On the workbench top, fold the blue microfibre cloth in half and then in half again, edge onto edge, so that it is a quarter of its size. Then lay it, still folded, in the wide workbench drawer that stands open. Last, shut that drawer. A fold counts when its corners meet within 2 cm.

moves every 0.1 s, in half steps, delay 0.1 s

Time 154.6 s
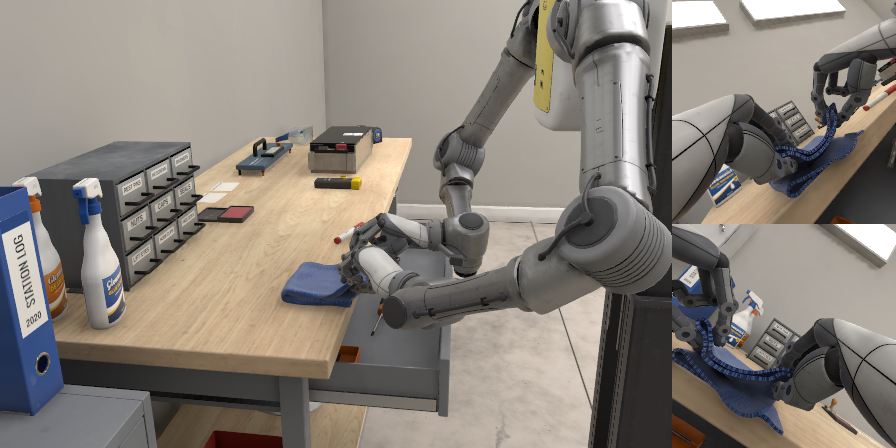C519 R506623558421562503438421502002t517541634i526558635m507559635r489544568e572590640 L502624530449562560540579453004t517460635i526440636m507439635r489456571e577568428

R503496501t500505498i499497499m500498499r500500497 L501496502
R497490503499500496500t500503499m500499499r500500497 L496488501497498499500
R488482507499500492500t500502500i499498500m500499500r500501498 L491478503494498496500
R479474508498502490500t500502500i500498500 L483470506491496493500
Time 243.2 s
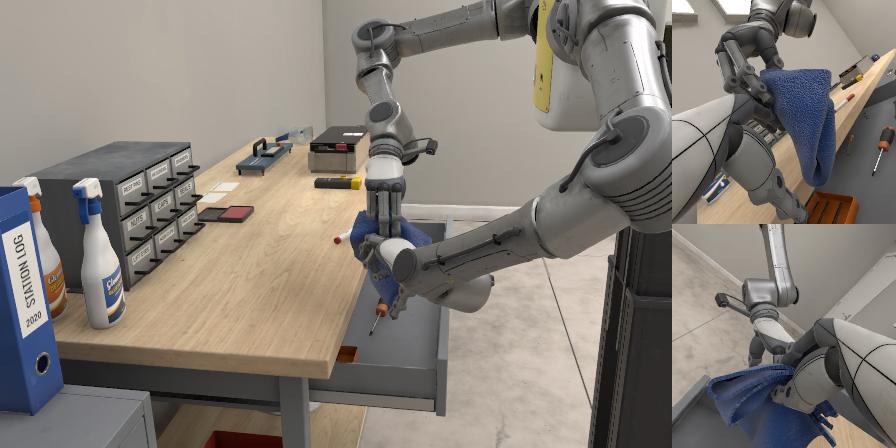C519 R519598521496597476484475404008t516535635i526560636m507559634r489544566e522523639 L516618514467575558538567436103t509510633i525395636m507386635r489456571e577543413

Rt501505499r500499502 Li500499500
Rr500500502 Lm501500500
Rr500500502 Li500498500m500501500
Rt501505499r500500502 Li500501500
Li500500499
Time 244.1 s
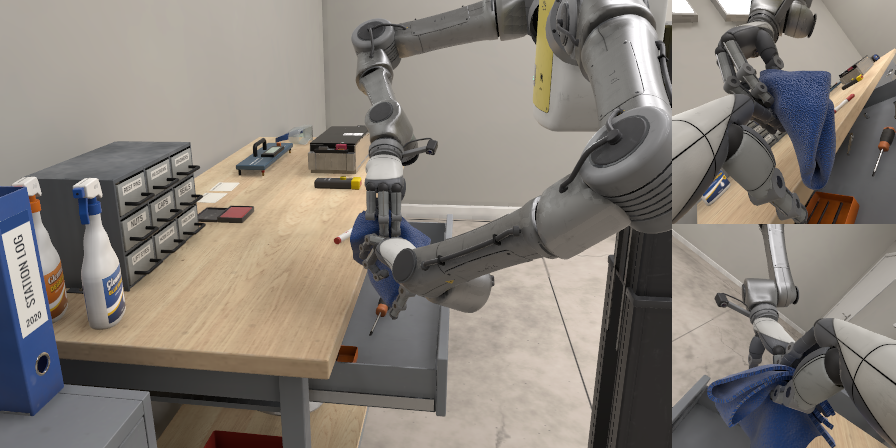C519 R519598521496597476484475404008t516535635i526560636m507559635r489544570e522523639 L516617514467574558538567436102t509510633i525396637m507388635r489456571e577543413

Li501497499
Li501495498
hold
Lm501499500
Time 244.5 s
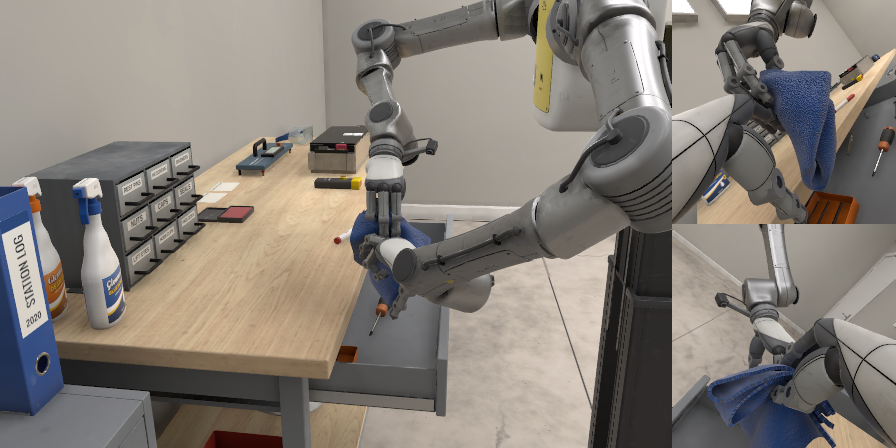C519 R519598521496597476484475404008t516535635i526560636m507559634r489544570e522523639 L516618514467575558538567436102t509510633i525396637m507387635r489456571e577543413

Li500499500
hold
L508494493
L519492471
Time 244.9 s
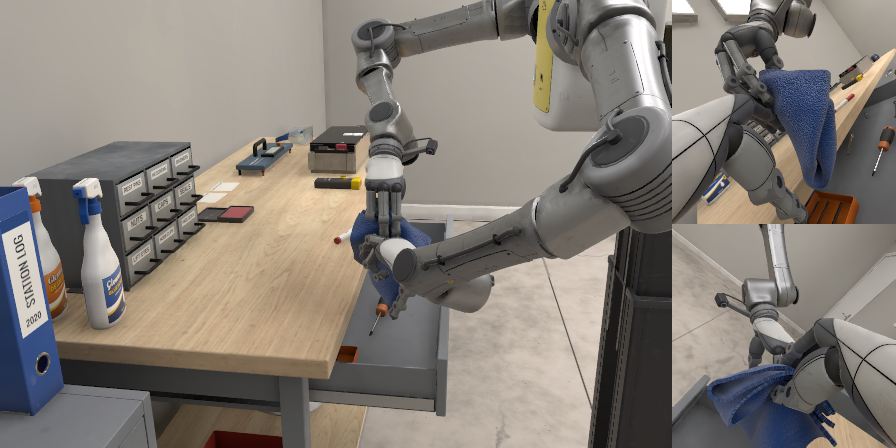C519 R519598521496597476484475404008t516535635i526560636m507559635r489544570e522523639 L516617514467574558538567436102t509510633i525396637m507387636r489456571e578543413

Rt501504499 L534494447498502501500i500497499
L547500425493506498500
L551506413488510496500i500496499
L551514413485514493500i501495499m499500500
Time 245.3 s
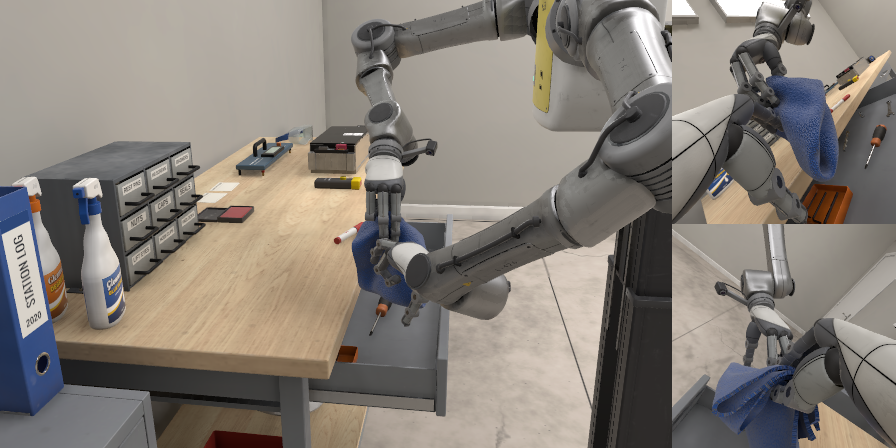C519 R519598521496597476484476404009t516535635i526560636m507560635r489544570e522523639 L524618499470578556536563432104t509510633i525393636m508387635r489456571e582531408

L545520421485514493500i501495499m499501500e478436491
L538520435485514493500
L526514454487510494500i500499500
L516506479492506496500
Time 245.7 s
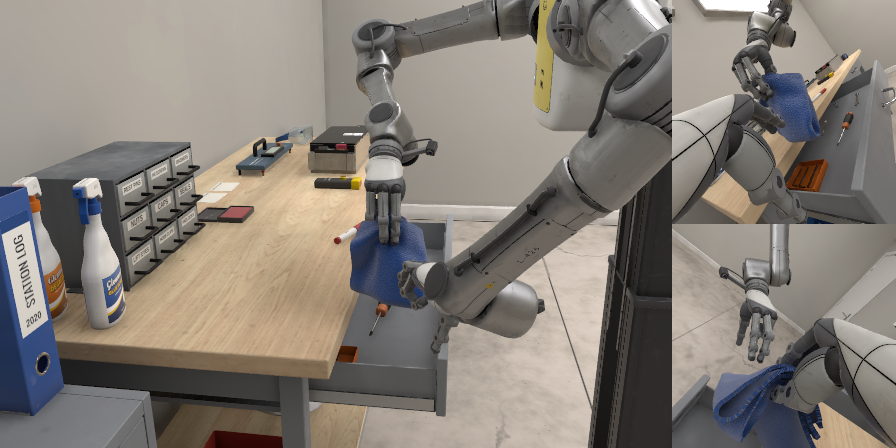C519 R519598521496597476484476404009t516535635i526560636m507560635r489544570e522523639 L532621486478583550533555423104t509510633i526388635m507387635r489456571e579520407

hold
hold
hold
hold
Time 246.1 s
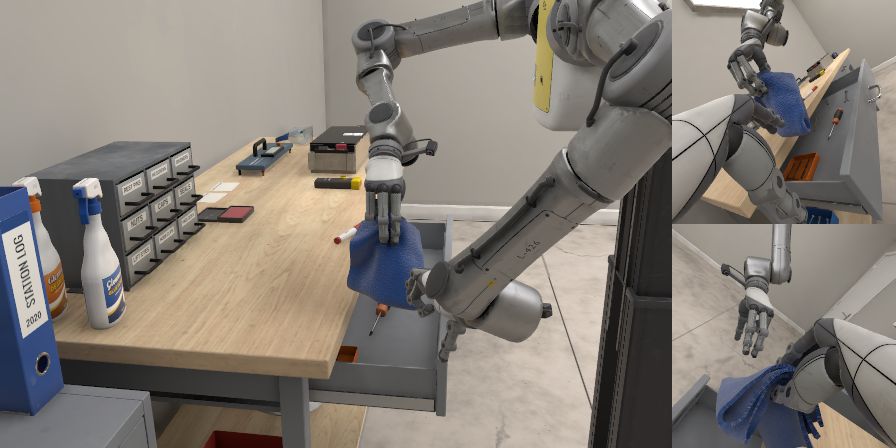C519 R519598521496597476484476404009t516535635i526560636m507560635r489544570e522523639 L533622484480585549532553422104t509510633i526388635m507387635r489456571e578520407

hold
hold
L503498501
hold
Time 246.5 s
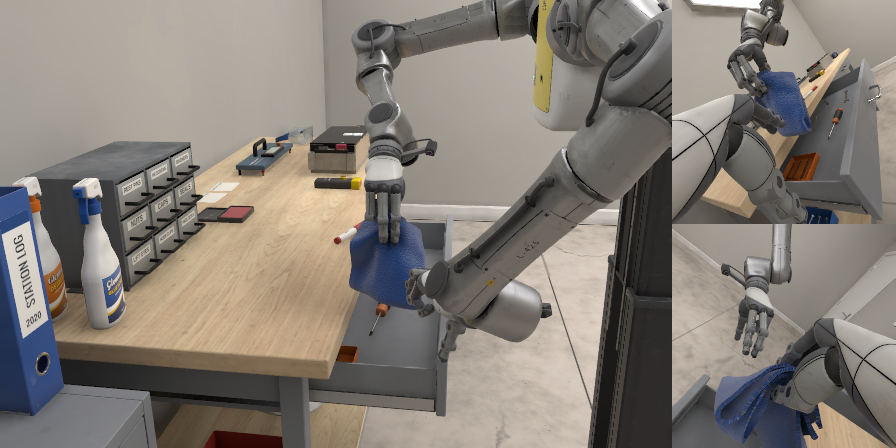C519 R519598521496597476484476404009t516535635i526560636m507560635r489544570e522523639 L533622484480585549532553421104t509510633i526388635m507387635r489456571e578520407

hold
hold
hold
hold
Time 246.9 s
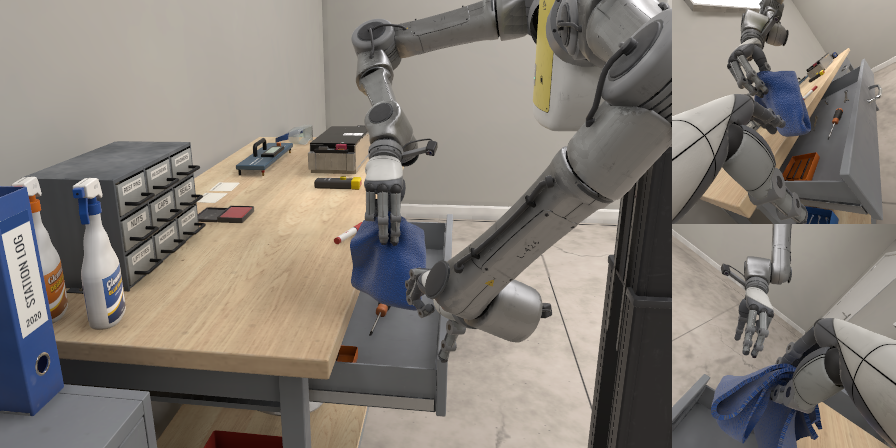C519 R519598521496597476484476404009t516535635i526560636m507560635r489544570e522523639 L533622484480585549532553421104t509510633i526388635m507387635r489456571e578520407

hold
hold
hold
hold
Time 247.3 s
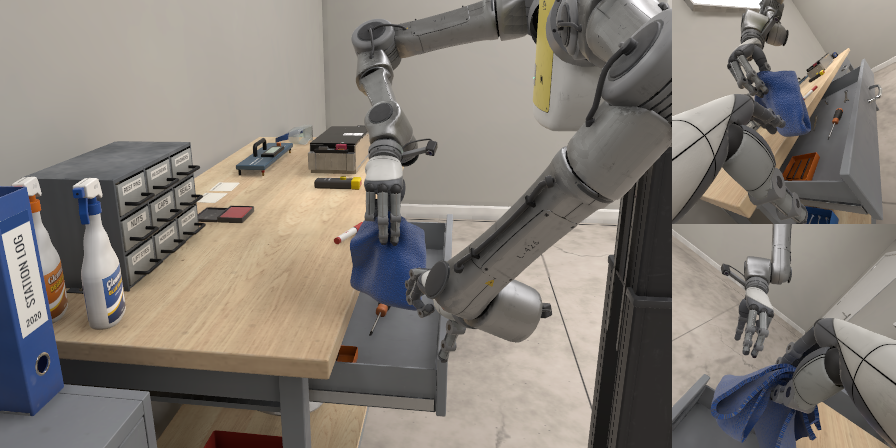C519 R519598521496597476484476404009t516535635i526560636m507560635r489544570e522523639 L533622484480585549532553421104t509510633i526388635m507387635r489456571e578520407

hold
hold
hold
hold
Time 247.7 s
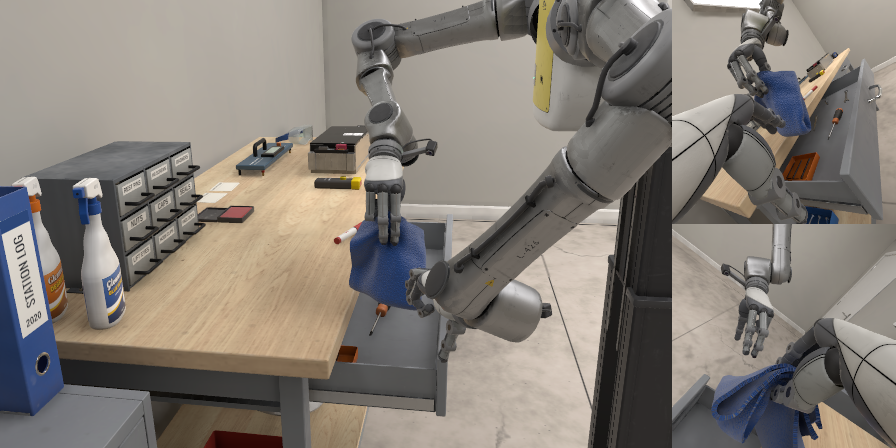C519 R519598521496597476484476404009t516535635i526560636m507560635r489544570e522523639 L533622484480585549532553421104t509510633i526388635m507387635r489456571e578520407

hold
hold
hold
hold
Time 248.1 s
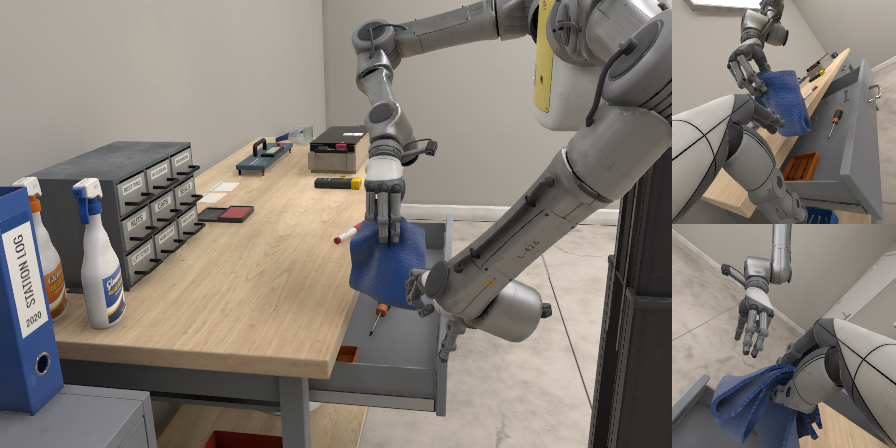C519 R519598521496597476484476404009t516535635i526560636m507560635r489544570e522523639 L533622484480585549532553421104t509510633i526388635m507387635r489456571e578520407

hold
hold
hold
hold
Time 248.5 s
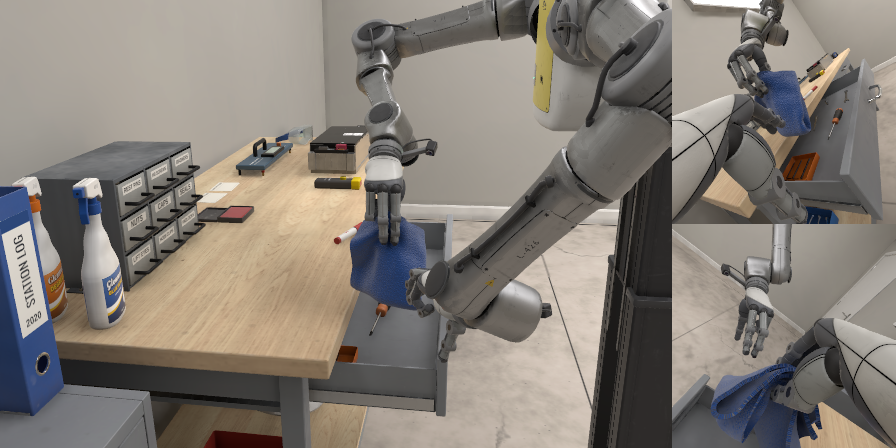C519 R519598521496597476484476404009t516535635i526560636m507560635r489544570e522523639 L533622484480585549532553421104t509510633i526388635m507387635r489456571e578520407

hold
hold
hold
hold
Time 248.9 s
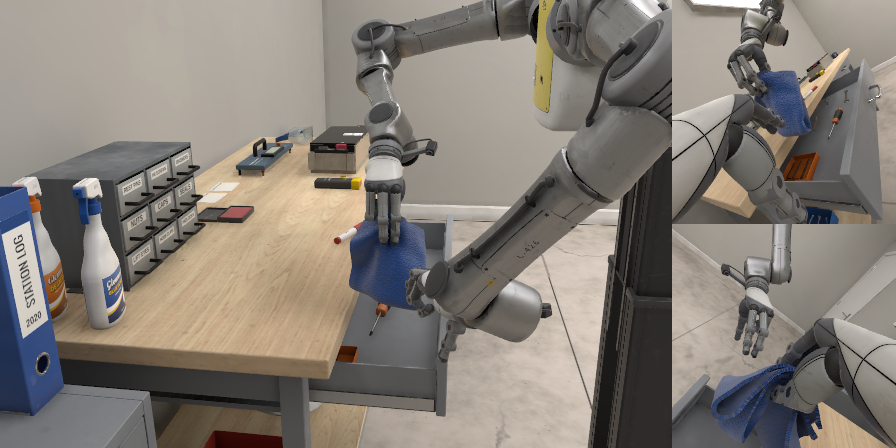C519 R519598521496597476484476404009t516535635i526560636m507560635r489544570e522523639 L533622484480585549532553421104t509510633i526388635m507387635r489456571e578520407

hold
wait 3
R505522502
R507546502
R508566504
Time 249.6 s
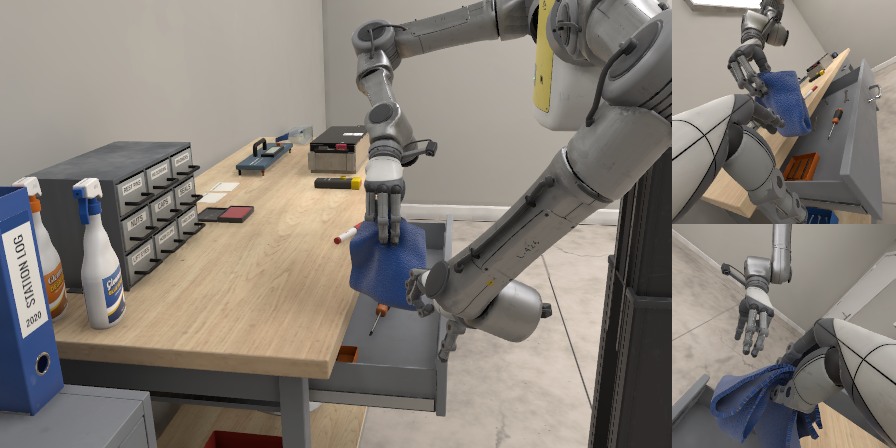C519 R519602521496597476484476404009t516535635i526560636m507560635r489544570e523528639 L533622484480585549532553421104t509510633i526388635m507387635r489456571e578520407

R508576504
R508580504
R508580504
R508580505
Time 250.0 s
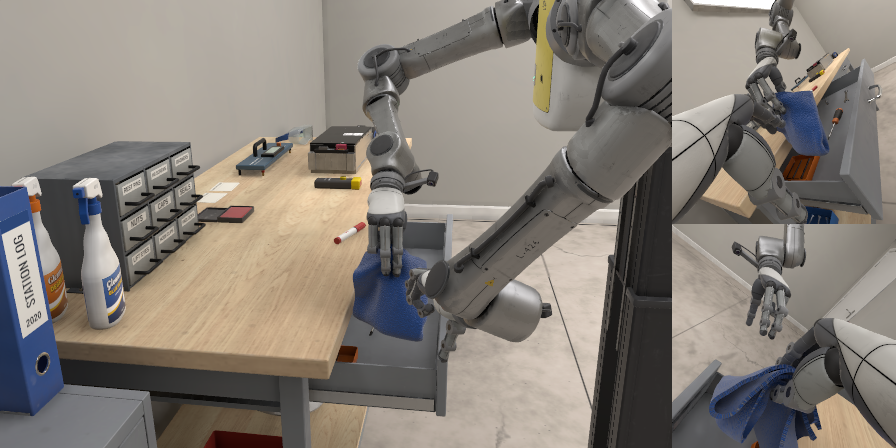C519 R520618521496597476484476404009t516535635i526560636m507560635r489544570e528543638 L533622484480585549532553421104t509510633i526388635m507387635r489456571e578519407

R508580505
R508580510
R507578514
R507576525
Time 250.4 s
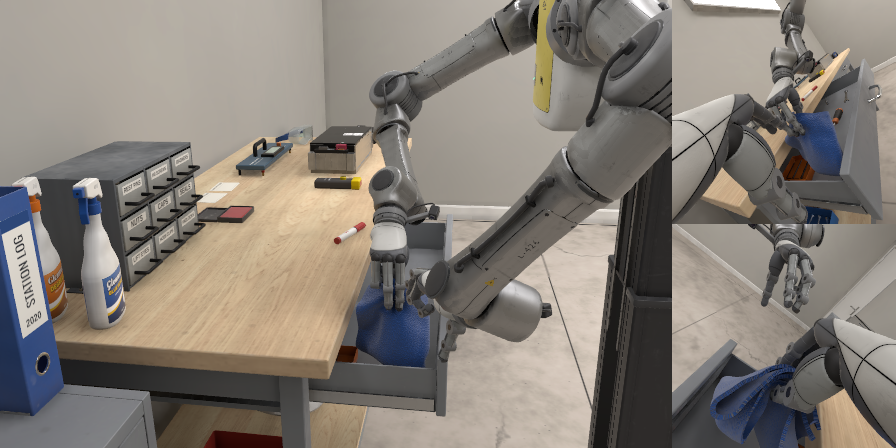C519 R521635523496597476484476404009t516535635i526560636m507560635r489544570e536558638 L533622484480585549532553421104t509510633i526388635m507387635r489456571e578519407

R509572535
R509566548
R509558554
R508548550
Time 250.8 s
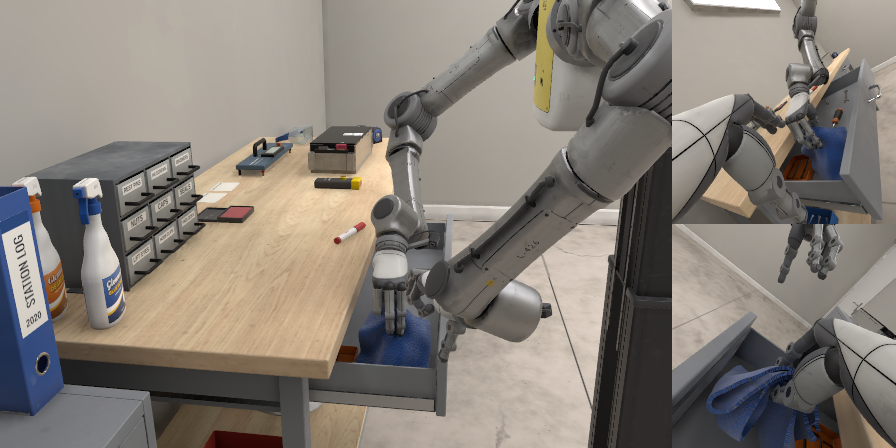C519 R523650530496597476484476404009t516535635i526560636m507560635r489544570e546568642 L533622484480585549532553421104t509510633i526388635m507387635r489456571e578519407

R507536542
R505526530
R505520524
R505510513
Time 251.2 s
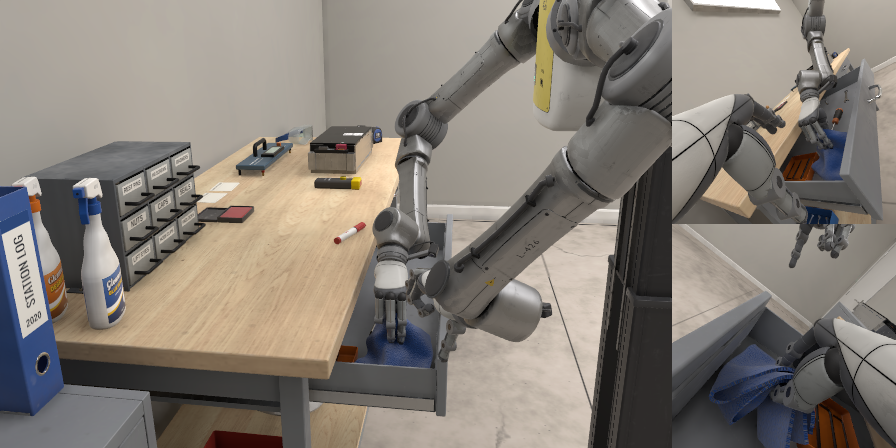C519 R524658538496597476484475404009t516535635i526560636m507560635r489544570e551572646 L533622484480585549532553421104t509510633i526388635m507387635r489456571e578520407

hold
R503498501
hold
hold
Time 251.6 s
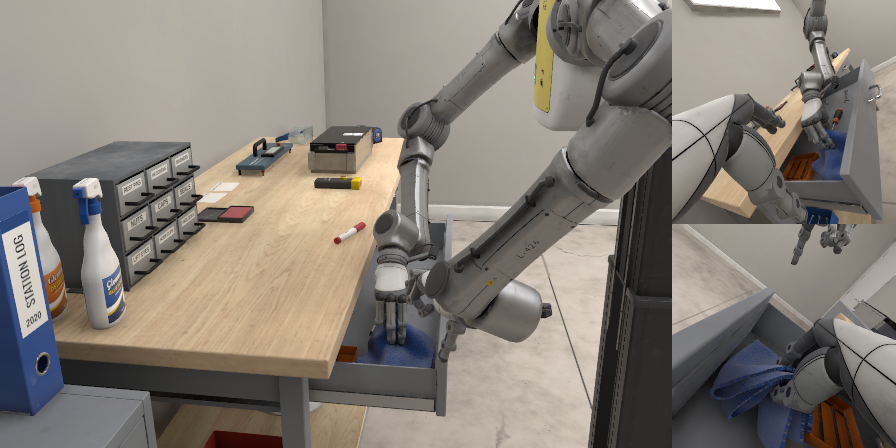C519 R524659539496597476484476404009t516535635i526560636m507560635r489544570e551572646 L533622484480585549532553421104t509510633i526388635m507387635r489456571e578520407

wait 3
R501498502e507506502
Re514512503
Re516514503
Re518516502
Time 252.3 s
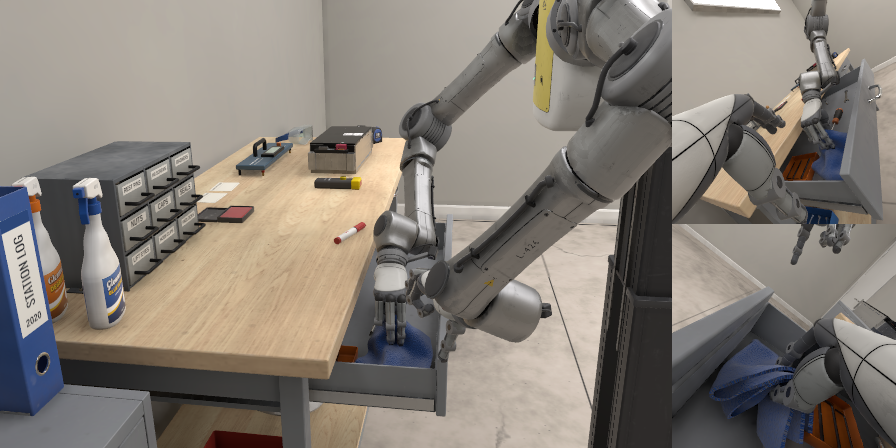C519 R524659539496597476484475404009t516535635i526560636m507560635r489544570e553574647 L533622484480585549532553421104t509510633i526388635m507387635r489456571e578520407

Re522520502
Re528524500
R503488497504500499500
R502474489507500497500e493498492
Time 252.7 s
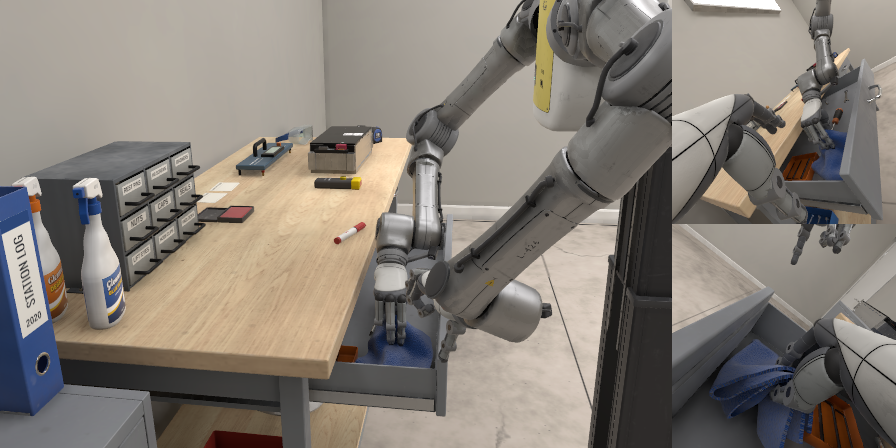C519 R524658539497597476484476404009t516535635i526560636m507560635r489544570e558578648 L533622484480585549532553421104t509510633i526388635m507387635r489456571e578520407

R497460480513500495500e472484483
R495450474518500491500e454470474
R494450472524500489500e441460462
R495460476529500487500e439456452
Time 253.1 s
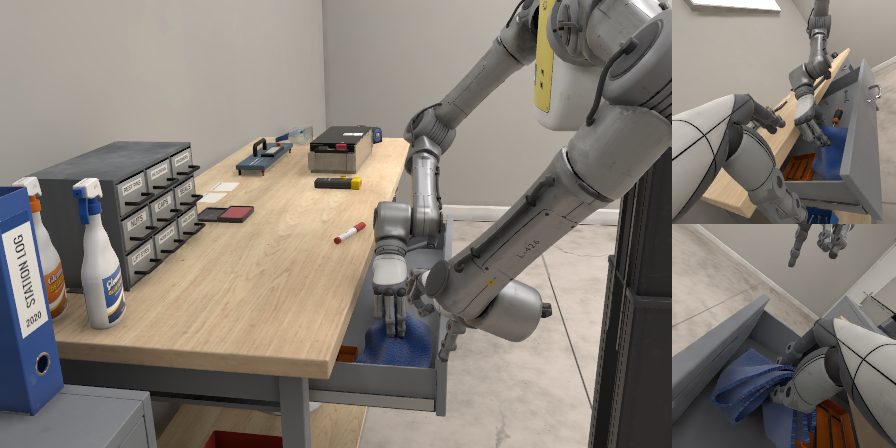C519 R523651535501599486483487402009t516535635i526560636m507560635r489544570e550573643 L533622484480585549532553421104t509510633i526388635m507387635r489456571e578520407

R499470479532500488500e440454441
R497476482534500489500e442452436
R498482484534500489500
R499484485534500489500
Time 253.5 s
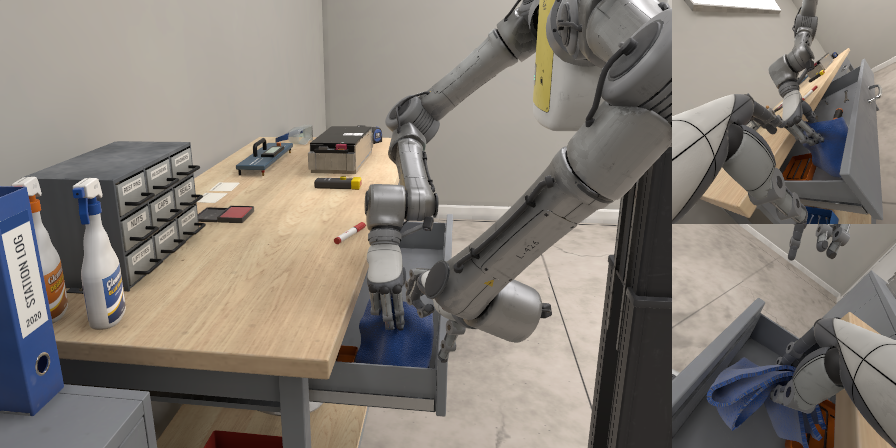C519 R522645531510599510483511402009t516535635i526560636m507560635r489544570e539564631 L533622484480585549532553421104t509510633i526388635m507387635r489456571e578520407

R499486485534502489500
R497488486534502489500
R500488487531500491500
R500490489527500492500
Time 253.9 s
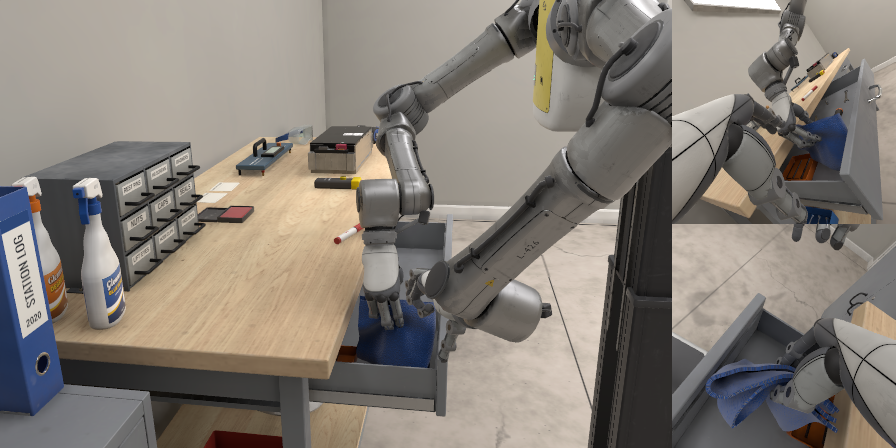C519 R522643529518592535484538409009t516535635i526560636m507560635r489544570e533556615 L533622484480585549532553421104t509510633i526388635m507387635r489456571e578520407

R502492493521500494500
R500494496515500494500
R501496497509500497500
hold
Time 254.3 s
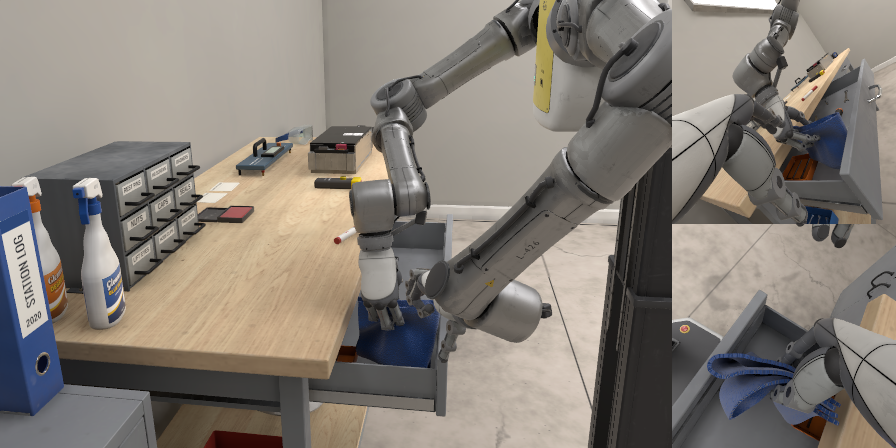C519 R522642528522586546486549414009t516535635i526560636m507560635r489544570e532553607 L533622484480585549532553421104t509510633i526388635m507387635r489456571e578519407

hold
hold
hold
hold
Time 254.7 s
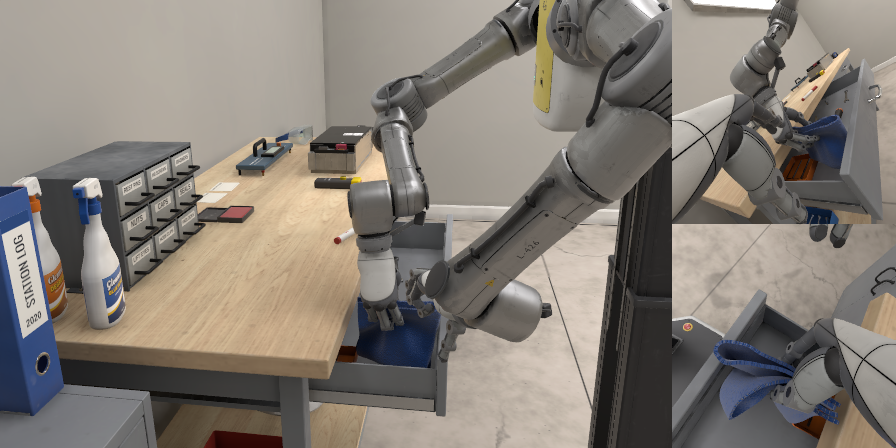C519 R522642528522586547486550415009t516535635i526560636m507560635r489544570e532553606 L533622484480585549532553421104t509510633i526388635m507387635r489456571e578519407

hold
hold
hold
hold
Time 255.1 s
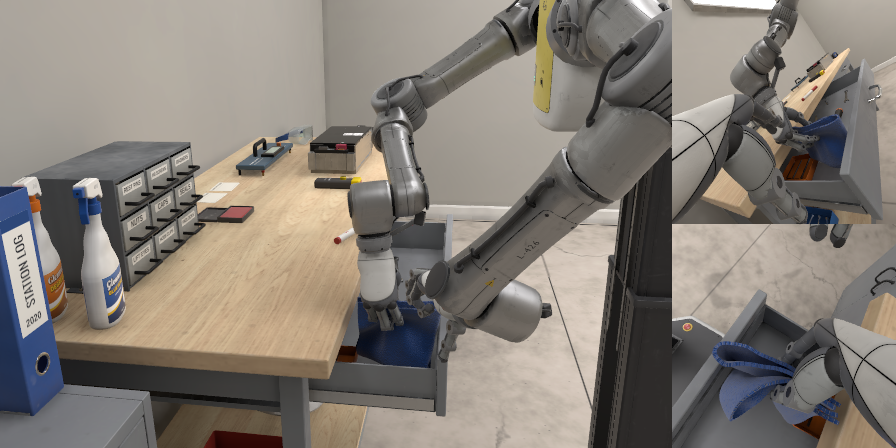C519 R522642528522586546486550415009t516535635i526560636m507560635r489544570e532553606 L533622484480585549532553421104t509510633i526388635m507387635r489456571e578520407

hold
hold
hold
hold
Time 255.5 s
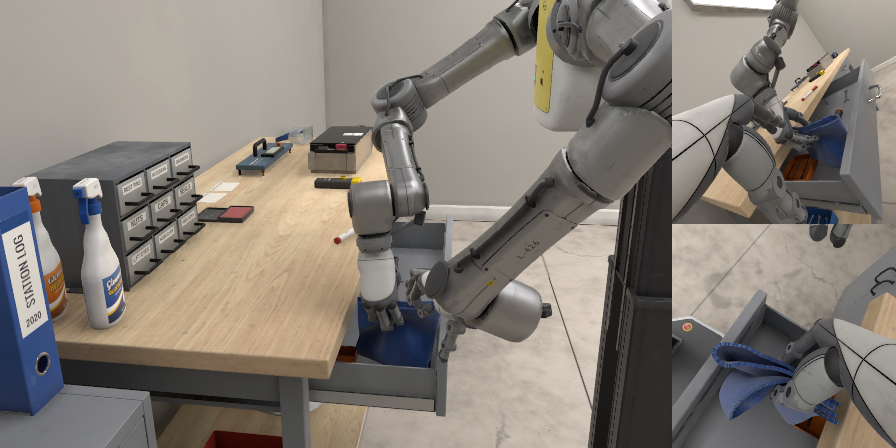C519 R522642528522586546486550415009t516535635i526560636m507560635r489544570e532553606 L533622484480585549532553421104t509510633i526388635m507387635r489456571e578520407

hold
hold
hold
hold
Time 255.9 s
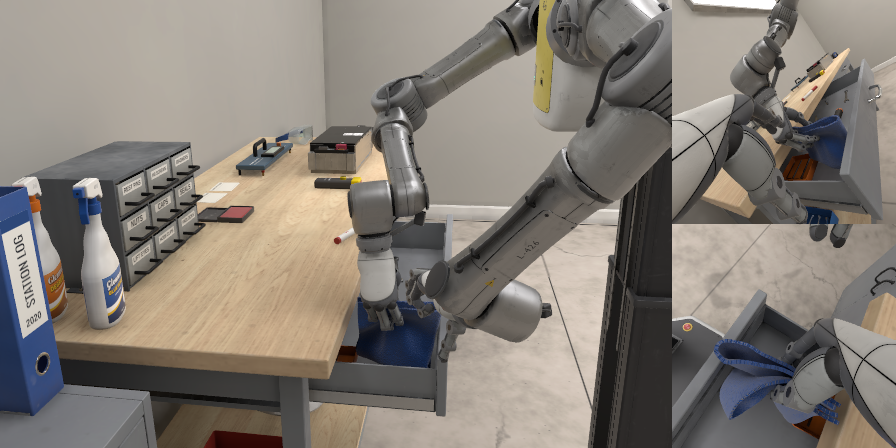C519 R522642528522586546486550415009t516535635i526560636m507560635r489544570e532553606 L533622484480585549532553421104t509510633i526388635m507387635r489456571e578520407

hold
hold
hold
hold
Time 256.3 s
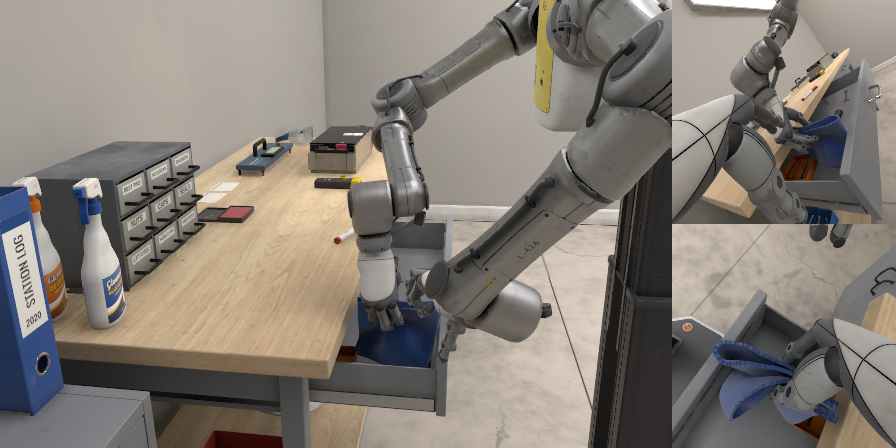C519 R522642528522586546486550415009t516535635i526560636m507560635r489544570e532553606 L533622484480585549532553421104t509510633i526388635m507387635r489456571e578520407

hold
hold
hold
hold
hold
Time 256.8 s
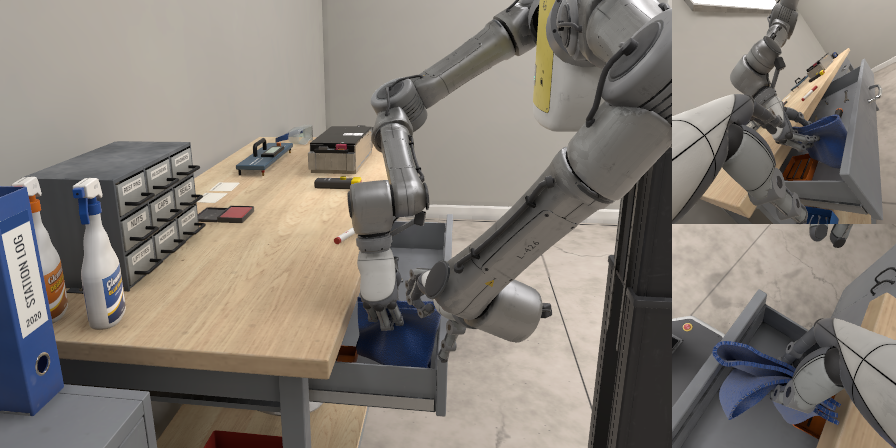C519 R522642528522586546486550415009t516535635i526560636m507560635r489544570e532553606 L533622484480585549532553421104t509510633i526388635m507387635r489456571e578520407

R502496493499500503500 L513496482492496496500
R500496483498498505500 L523492464485492493500
R501496474496496508500 L531490452481490490500
R501496470495496508500 L532490448479488491500
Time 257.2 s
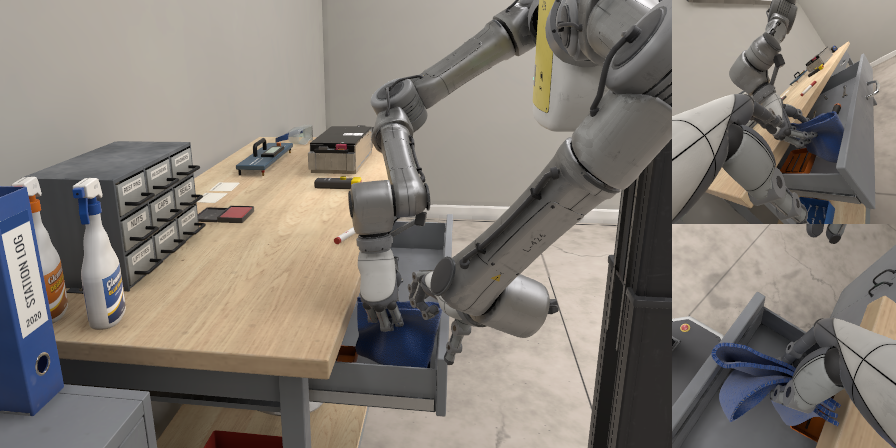C519 R521641526520587546485549414009t516535635i526560636m507560635r489544570e532553604 L536621479481589542537546419104t509510633i526388635m507387635r489456571e579512406

R501498468493496509500 L533490445478488491500
R500506470492496512500 L532490448479490491500
R503520484492494514500 L525494459482492492500
R506532504490494512500 L519496470486494492500
